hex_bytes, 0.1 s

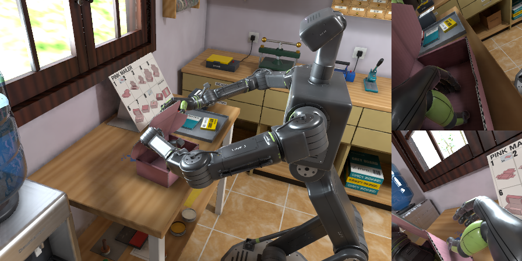R -80 655 1202, -42 34 -84, -90 -25 35, 36, tips 14 23 124, 21 74 125, 4 74 125, -13 75 122, -27 76 109. L -54 805 1051, 17 98 -2, -25 2 -97, 45, tips 16 -15 124, 21 -74 125, 5 -77 124, -12 -79 122, -27 -82 109. Base. Camera 1644, 3 52 86, 100 -5 0

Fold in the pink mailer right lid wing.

8008008008008008007568067F37FE800800800800800800800800800800800800800800800800800800A7480180E8028007EB803800800800800800800800800800800800800
